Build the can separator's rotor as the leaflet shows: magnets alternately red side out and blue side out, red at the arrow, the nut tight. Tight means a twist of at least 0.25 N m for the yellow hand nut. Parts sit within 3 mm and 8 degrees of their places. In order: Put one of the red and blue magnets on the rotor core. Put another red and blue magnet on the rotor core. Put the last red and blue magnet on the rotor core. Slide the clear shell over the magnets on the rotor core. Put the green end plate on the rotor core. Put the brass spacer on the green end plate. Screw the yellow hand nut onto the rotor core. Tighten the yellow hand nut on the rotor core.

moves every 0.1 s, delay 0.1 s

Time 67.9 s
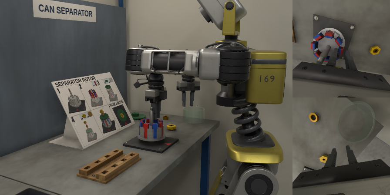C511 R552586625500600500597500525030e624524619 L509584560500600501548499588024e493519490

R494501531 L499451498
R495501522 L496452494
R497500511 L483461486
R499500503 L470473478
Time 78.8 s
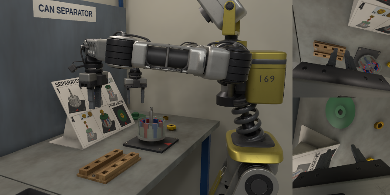C511 R485584633501600500597499525060e556518630 L452564516500600500548500588024e482511451

R497515549
R496519543
R497521530
R499521513
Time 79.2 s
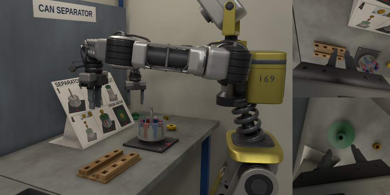C511 R484591654501600499597499525060e549522628 L452564516500600500548500588024e482510451

R499515502
R499507499
R499502499
hold
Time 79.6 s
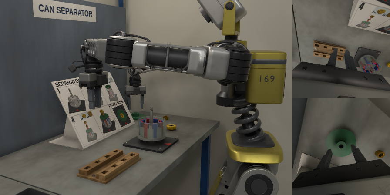C511 R484597657501600500597499525060e546525626 L452564516500600500548500588024e482510451

hold
hold
R501505500
R501510500
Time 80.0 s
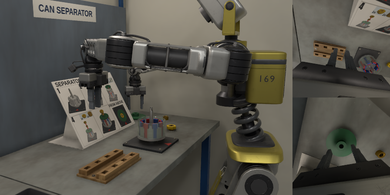C511 R484598657500600500597500525060e546525626 L452564516500600500548500588024e482510451

R501515499
R500517499
R500516500
R499512500
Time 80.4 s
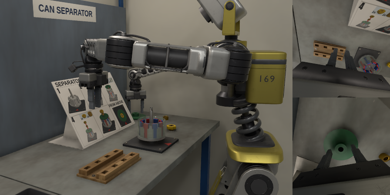C511 R484604657501600500597499525060e545528625 L452564516500600500548500588024e482511451

R499507500
hold
R501501500
R501500500500500500460
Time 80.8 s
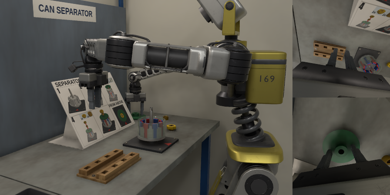C511 R484607657500600500597500525060e544530624 L452564516500600500548500588024e482510451

R501500500500500500460
R500500500500500500460
R500500500500500500490
R500499501500500500490
R500493501500500500490
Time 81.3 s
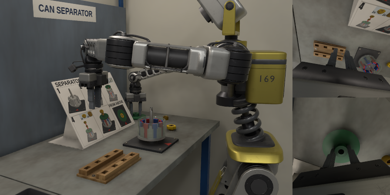C511 R484607657500600500597500525037e544530624 L452564516500600500548500588024e482510451

R502484499
R513477493
R526474485e543477519
R535476478
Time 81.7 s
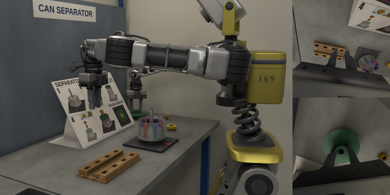C511 R486602656501600500597499525037e549526627 L451564516500600500548500588024e482511451

R537479470
R529481463
R519480458
R510479454
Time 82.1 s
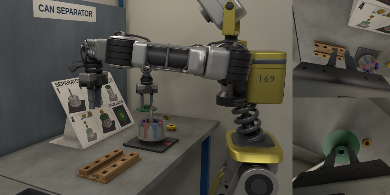C511 R501592644500600501597500525037e570520633 L452564517500600500548500588024e482510451

R503478451
R501478450
R501478450
R501479449
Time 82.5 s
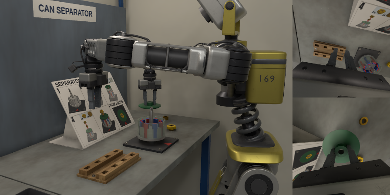C511 R503583623500600500597500525037e574519634 L452564516500600500548500588024e482510451

R500479449
R499479450e481491497
R499479451
R500479451
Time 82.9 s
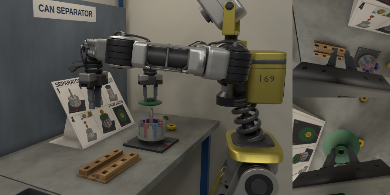C511 R503574601500600500597500525037e568516633 L452564516500600500548500588024e482511451

R500480450
R500481451
R500483451e466487487
R501487449e463487483
